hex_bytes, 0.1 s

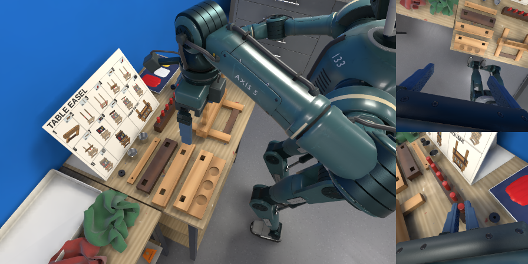R -73 838 837, -53 69 -49, -68 0 74, 13. L 8 433 341, 0 100 0, 39 0 92, 110. Base. Camera 921, 1 82 57, 100 -1 0

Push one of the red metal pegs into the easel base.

84680C77E7FF7D77D1FFF800800800800800800000800800800
